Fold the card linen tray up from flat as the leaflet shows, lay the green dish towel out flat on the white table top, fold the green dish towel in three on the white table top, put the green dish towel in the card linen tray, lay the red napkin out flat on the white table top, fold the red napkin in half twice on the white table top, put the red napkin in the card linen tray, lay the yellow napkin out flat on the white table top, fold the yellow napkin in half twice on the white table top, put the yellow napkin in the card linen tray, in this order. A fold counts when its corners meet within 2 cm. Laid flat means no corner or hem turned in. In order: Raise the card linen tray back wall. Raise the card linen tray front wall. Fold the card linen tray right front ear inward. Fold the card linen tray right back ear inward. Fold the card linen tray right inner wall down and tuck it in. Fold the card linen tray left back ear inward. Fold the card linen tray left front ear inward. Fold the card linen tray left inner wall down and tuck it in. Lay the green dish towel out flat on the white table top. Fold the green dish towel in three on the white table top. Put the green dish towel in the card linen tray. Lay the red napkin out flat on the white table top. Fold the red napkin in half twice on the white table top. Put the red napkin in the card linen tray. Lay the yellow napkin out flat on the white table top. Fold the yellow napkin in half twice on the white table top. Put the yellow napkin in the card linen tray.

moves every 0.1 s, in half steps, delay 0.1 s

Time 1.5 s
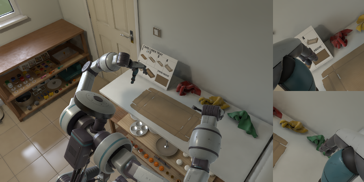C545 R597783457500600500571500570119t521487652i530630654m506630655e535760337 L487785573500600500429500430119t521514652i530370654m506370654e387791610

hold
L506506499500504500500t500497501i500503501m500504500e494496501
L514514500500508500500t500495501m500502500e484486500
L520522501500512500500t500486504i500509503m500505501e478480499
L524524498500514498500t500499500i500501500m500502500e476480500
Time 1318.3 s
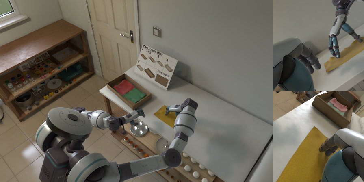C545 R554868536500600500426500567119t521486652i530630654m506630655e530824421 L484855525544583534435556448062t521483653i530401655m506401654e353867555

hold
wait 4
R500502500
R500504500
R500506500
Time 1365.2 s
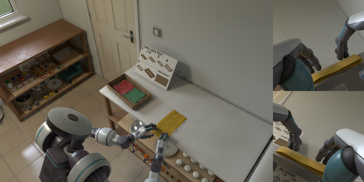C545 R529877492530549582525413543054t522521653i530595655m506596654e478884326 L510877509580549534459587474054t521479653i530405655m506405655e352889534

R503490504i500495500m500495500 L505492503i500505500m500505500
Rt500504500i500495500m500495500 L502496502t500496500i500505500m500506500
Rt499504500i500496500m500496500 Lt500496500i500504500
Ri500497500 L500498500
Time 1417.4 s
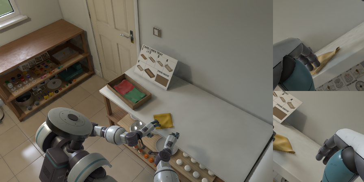C545 R543854470529584546544445571061t522517653i530599655m506599655e517806312 L514876513545578543444562445079t522491653i530392655m506392654e378887529

L493502493
L493502493m500502500
L493502493i500502500
L493502491
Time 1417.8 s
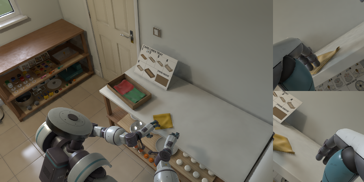C545 R543854470529584546544445571061t522517653i530599655m506599655e517806312 L512877512545578543444562445080t522491653i530391655m506391654e377888529

L493502491
L492502489m500503500
L490502489i500502500
L490502489
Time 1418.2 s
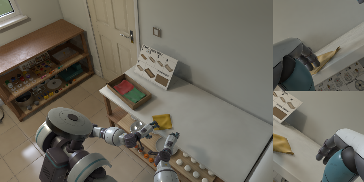C545 R543854470529584547544445571061t522517653i530599655m506599655e517806312 L511877510545578543444562445080t521491653i530392655m506391654e377889528

L490502489
L490502489i500502500m500503500
L490502489
L493504491i500502500
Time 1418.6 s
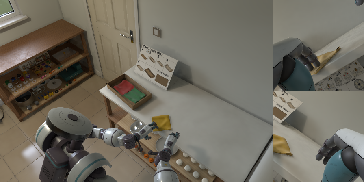C545 R543854470529584546544445571061t522517653i530599655m506599655e517806312 L509876508545578543444562445079t521491653i530392654m506392655e376890527

L493504491
L493502491
L493502491
L495502493
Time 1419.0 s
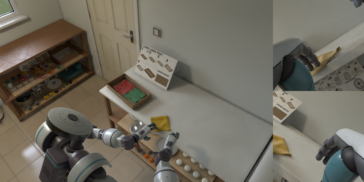C545 R543854470529584546544445571061t522517653i530599655m506599655e517806312 L507876506545578543444562445079t521491653i530393654m506392655e375890526

L495502493
hold
L498504498
hold
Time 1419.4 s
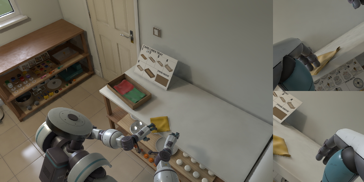C545 R543854470529584546544445571061t522517653i530599655m506599655e517806312 L506876505545578543444562445079t521491653i530393654m506392655e375891526

hold
hold
L502504502505498495500t500497500i500504500m500504500
L504504501512498488500t500498500i500502500m500501500
L507504503516500483500t500494500i500504500m500502500
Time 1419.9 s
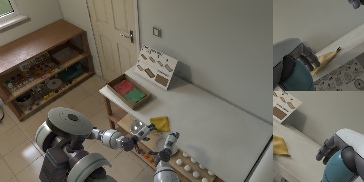C545 R543854470529584546544445571061t522517653i530599655m506599655e517806312 L506877505546576545446565447076t522490653i530394654m506393655e374891525

L507504505518500483500t500499500m500503500e483500509
L507502507516500483500t500496500i500506500m500506500
L507500509514500484500t500494500i500506500m500509500
L507498507512500486500t500491500i500509500m500510500
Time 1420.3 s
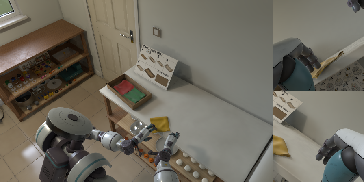C545 R543854470529584546544445571061t522517653i530599655m506599655e517806312 L508877506555565553454576455068t522487653i530399654m506398655e371892526

L505498507510500488500t500489500i500510500m500511500
L505496505509500493500t500490500i500511500m500511500
L505494505505500495500t500490500i500505500m500505500
L505492503t500490500i500505500m500506500
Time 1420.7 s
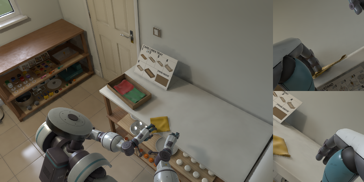C545 R543854470529584546544445571061t522517653i530599655m506599655e517806312 L509875508559557558460582460043t522475654i530411654m506411655e370892527

L505494503t499491500i500506500m500506500
L505492503498500502500t499496500i500509500
L505492503t500496500i500505500m500506500
L502494502t500496500i500505500m500505500
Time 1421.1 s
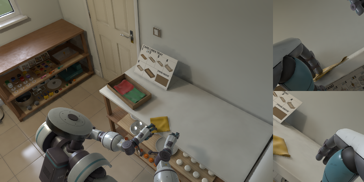C545 R543854470529584546544445571061t522517653i530599655m506599655e517806312 L510874509559557558459582460028t521466654i530418655m506417655e371891527

Lt500496499i500501499m500502499
Lt500499500i500501500m500502500
Lt500499500i500501500
hold
hold
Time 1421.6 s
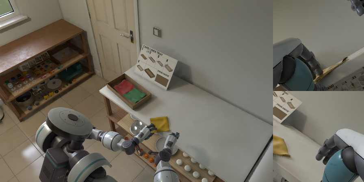C545 R543854470529584546544445571061t522517653i530599655m506599655e517806312 L510873509559557558459582460021t521462653i530421655m506421655e371891527

L501492504498500500500i500501500m500502499e503492510
L503484506t500497499i500502500
L503482506498500502500t500493498i500504499m500503499
L502486502t500497500i500502500m500503500
L500490502498500502500t500501500i501500500m500499500
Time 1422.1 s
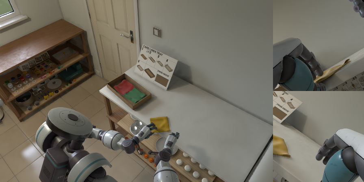C545 R543854470529584546544445571061t522517653i530599655m506599655e517806312 L511871510558558557459581459016t522459653i530423654m506423654e372890528

L500494500498500502500t500499500i500502500m500501500
L498496500498500502500t500500501i500502500m500502500
L498498500498500502500t500497500i500504500m500504500
L498498500498500502500t500497500i500504500m500504500
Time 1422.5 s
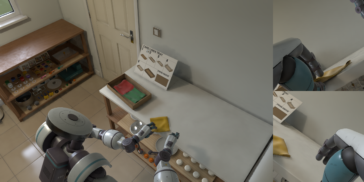C545 R543854470529584546544445571061t522517653i530599655m506599655e517806312 L511870510557560556458580458012t522458653i530425654m506424654e373889528

Lt500495500i500504500m500505500
L497498496498500500500i500504500m500504500
L497500496498500502500t500497500i500504500m500505500
L497500496498500502500t500496500i500504500m500505500
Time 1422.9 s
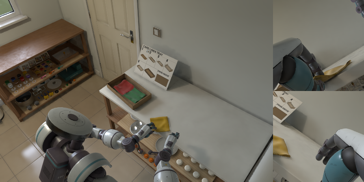C545 R543854470529584546544445571061t522517653i530599655m506599655e517806312 L510869510557561556457579457004t522454653i530430654m506430654e373889528

Lt500495500i500505500m500505500
Lt500494500i500506500m500506500
Lt500498499i500507499m500507499
Lt500493498i500505498m500503498
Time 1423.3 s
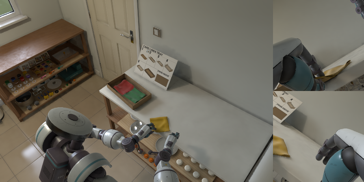C545 R543854470529584546544445571061t522517653i530599655m506599655e517806312 L510869509556562555456579457002t521454655i530432656m506433656e373890528

Lt500487497i499507498m500504498
Lt501482495i499509497m500505497
Lt501481495i499511496m501507497
Lm501507497
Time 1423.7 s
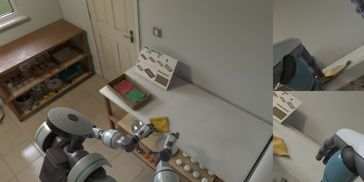C545 R543854470529584546544445571061t522517653i530599655m506599655e517806312 L510869509556562555456579457001t521455655i530433656m505433656e373890528

hold
hold
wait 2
L501482504493500505500
L499462508488500512500e526484510
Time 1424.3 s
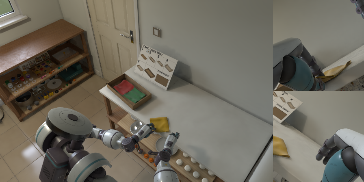C545 R543854470529584546544445571061t522517653i530599655m506599655e517806312 L510869509556562555456579457000t521454655i530433656m506433656e373889528

L501448508486500514500e538478512
L505450507486500514500e542478510
L512450510486500514500e547478505
L517448516486500514500e552474506
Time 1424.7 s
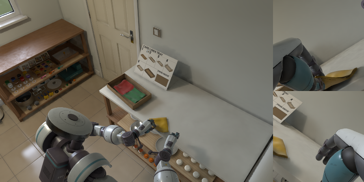C545 R543854470529584546544445571061t522517653i530599655m506599655e517806312 L510860511550572548449569449000t521453655i530433656m506433656e380886530

L519448521484500517500e556470508
L522448523484500517500e558468507
L522446525486502516500e554464510
L522446525486504514500e552462510
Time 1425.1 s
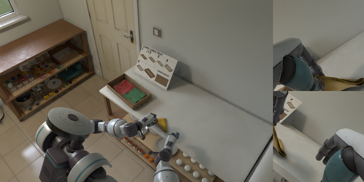C545 R543854470529584546544445571061t522517653i530599655m506599655e517806312 L514850515541582540441557443000t521453655i530433656m506433656e390880531

L523444529486504514500e550458513
L525444529486506514500e552454512
L527442530484506517500e550440523
L527440532484508517500e543416544
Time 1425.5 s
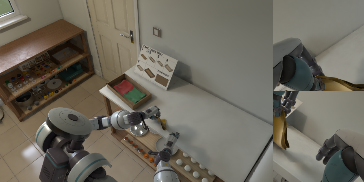C545 R543854470529584546544445571061t522517653i530599655m506599655e517806312 L519839520533589530434545440000t521454655i530433656m506433656e401872534

L524432537486512516500e526394567
L517430542488518516500e514400565
L507428547486522516500e509422547
L497434547486524516500e507442531
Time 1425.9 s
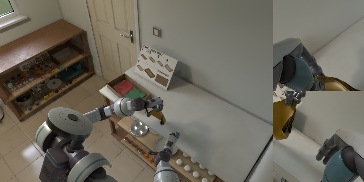C545 R543854470529584546544445571061t522517653i530599655m506599655e517806312 L523825527524595519423530444000t521453655i530433656m506433656e408853545

L485446545490524514500e494458527
L472458545493524509500e478470530
L459470551495524507500
L450474556495524507500
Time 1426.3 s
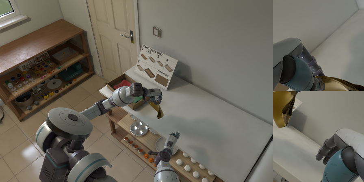C545 R543854470529584547544445571061t522517653i530599655m506599655e517806312 L519815536517598509412519456000t521453655i530433656m506434656e407843551

L443478563497526507500
L439480566497526507500
L434486571497526507500
L434490571497524507500
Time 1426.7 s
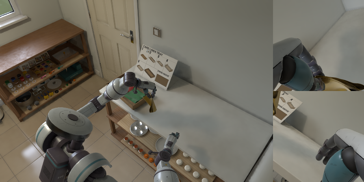C545 R543854470529584547544445571061t522517653i530599655m506599655e517806312 L507811548514599504405514473000t521453655i530433656m506434656e397841558

L436496570497522507500
L441500566497518507500
L443500561499514506500
L442500557499510504500
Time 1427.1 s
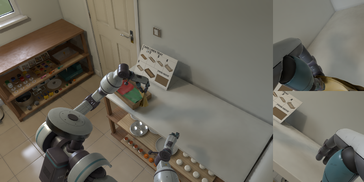C545 R543854470529584547544445571061t522517653i530599655m506599655e517806312 L493810562510599501401510487000t521453655i530433656m506434656e385840564

L444498557499508504500
L446500559501508504500
L448500556501508504500
L448502555501508504500
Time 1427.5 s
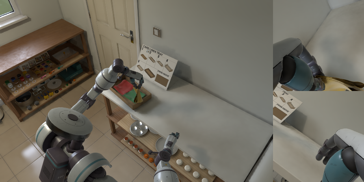C545 R543854470529584547544445571061t522517653i530599655m506599655e517806312 L482810574508600501401508494000t521453655i530433656m506434656e375838567

L447500553499506504500
L449500550499506504500
L451498548501506504500
L452500546501508504500
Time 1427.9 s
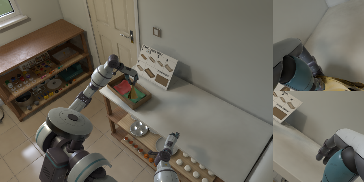C545 R543854470529584547544445571061t522517653i530599655m506599655e517806312 L471810585505600500400505498000t521453655i530433656m506434656e367837569

L454498543501508504500
L456498543501506504500
L459498539500506502500
L461500538498506502500
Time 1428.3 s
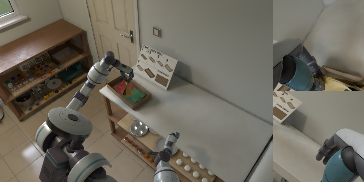C545 R543854470529584547544445571061t522517653i530599655m506599655e517806312 L462809594503600500400503503000t521453655i530433656m506434656e361835571

L461502536499504504500e461480510
L461502536501504504500e449470514
L463502534500504502500e455474511
L464500532500506502500
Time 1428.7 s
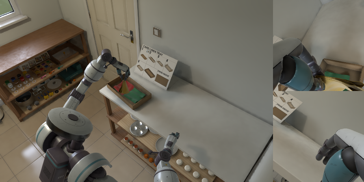C545 R543855470529584547544445571061t522517653i530599655m506599655e517806312 L454810601501600500400501507000t521453655i530433656m506434656e353831573

L466500531500506502500
L470502531500504502500
L481502521
hold
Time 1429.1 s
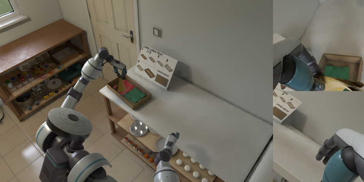C545 R543854470529584547544445571061t522517653i530599655m506599655e517806312 L447810608500600500401500510000t521453655i530433656m506434656e348829574

L500498500
hold
hold
hold
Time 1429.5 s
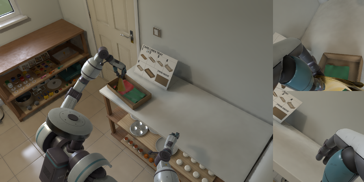C545 R543854470529584546544445571061t522517653i530599655m506599655e517806312 L447810608500600500401500510000t521453655i530433656m506434656e348828574

hold
hold
hold
hold
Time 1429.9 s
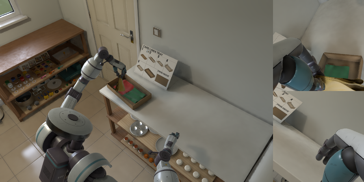C545 R543854470529584546544445571061t522517653i530599655m506599655e517806312 L447810608500600500401500510000t521453655i530433656m506434656e348828574

hold
hold
hold
hold
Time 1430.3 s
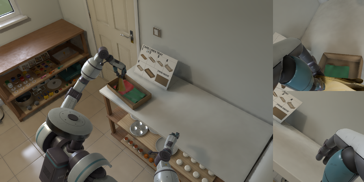C545 R543854470529584546544445571061t522517653i530599655m506599655e517806312 L447810608500600500401500510000t521453655i530433656m506434656e348828574

hold
hold
hold
L501506508500502502500
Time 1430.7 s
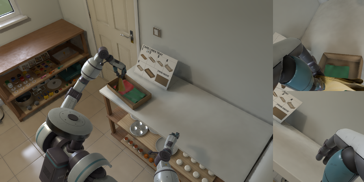C545 R543854470529584546544445571061t522517653i530599655m506599655e517806312 L447810608500600500401500510000t521453655i530433656m506434656e348828574

L505512517501502504500
L507516521501500504500
L507518519501500504500
L504522516501500506500
